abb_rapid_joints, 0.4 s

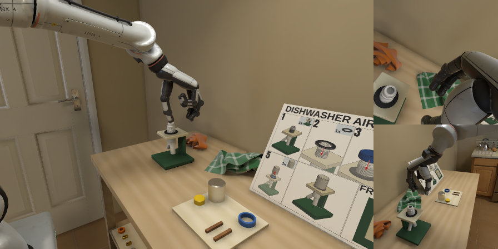R joints -16 0 101 -33 53 19, 633 130 212, 1 1 -100, 99 -14 0, 53, tips 21 29 177, 34 104 178, 9 104 178, -14 57 94, -30 55 85. Torso joints 430. Camera 220 -552 418, 52 81 -29, 84 -55 -2
MoveAbsJ [-15.7,0.5,100.6,-32.9,52.8,19.2], vmax, fine, tool0;
g_MoveTo 53.4;
Set_thumb [21.0,29.4,176.5];
Set_index [33.9,104.1,177.9];
Set_middle [8.7,104.1,177.8];
Set_ring [-14.1,57.1,93.9];
Set_little [-30.1,55.2,84.7];
Set_torso [430.0];

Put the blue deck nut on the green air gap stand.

MoveAbsJ [-7.3,-2.0,106.4,-37.4,51.5,26.6], vmax, fine, tool0;
g_MoveTo 53.6;
Set_thumb [21.1,28.3,177.0];
Set_index [33.9,104.0,178.0];
Set_ring [-14.2,57.1,93.9];
Set_little [-29.7,55.1,85.1];
